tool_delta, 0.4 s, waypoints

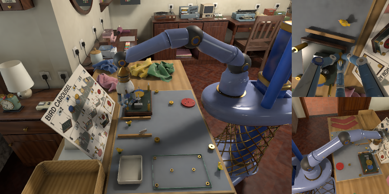R -113 570 730, 1 100 0, -96 1 27, 8, tips 0 -11 146, 10 6 146, -12 7 146. Base. Camera 648, -2 58 81, 100 3 0

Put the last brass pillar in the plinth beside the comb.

R500500506500500500492t499508496i490496495m512494493 B500500500
